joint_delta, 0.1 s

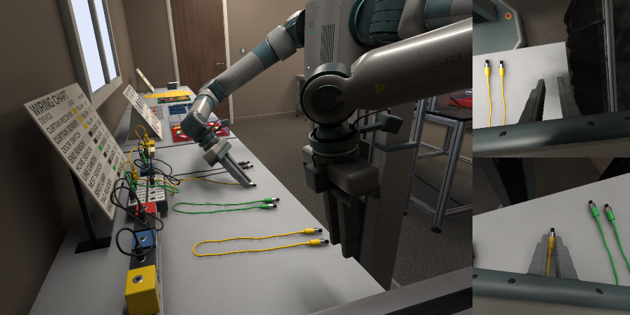R joints 55 25 -84 98 97 -78 96, 387 -1 18, -56 32 -76, 50 87 0, 13. L joints 101 86 -121 122 86 -81 36, 361 498 128, -17 0 -99, 0 100 0, 24. Torso joints 798. Base. Camera 624 841 447, -22 -90 -36, -96 26 -6

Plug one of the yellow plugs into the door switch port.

R531502501552477494547487 B500500500
